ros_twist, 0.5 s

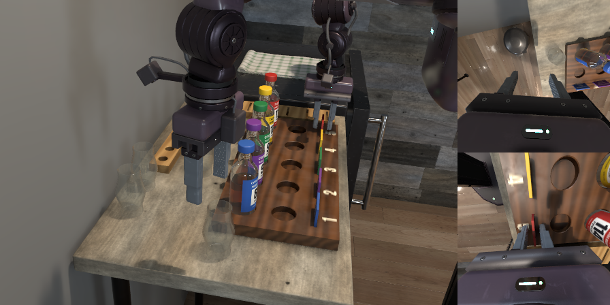R 307 -204 910, 0 0 -100, 100 0 0, 24. L 473 352 1057, 0 0 -100, -27 -96 0, 66. Base. Camera 351 894 1414, 15 -86 -49, -98 -19 4

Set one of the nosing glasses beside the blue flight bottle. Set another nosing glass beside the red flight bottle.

right_twist: {linear: {x: 0.004, y: 0.000, z: 0.117}, angular: {x: 0.02, y: 0.00, z: -0.03}}
right_gripper: {position: 0.072}
left_twist: {linear: {x: 0.000, y: -0.001, z: 0.001}, angular: {x: 0.00, y: 0.00, z: 0.00}}
left_gripper: {position: 0.072}
cmd_vel: {linear: {x: 0.000, y: 0.000}, angular: {z: 0.000}}
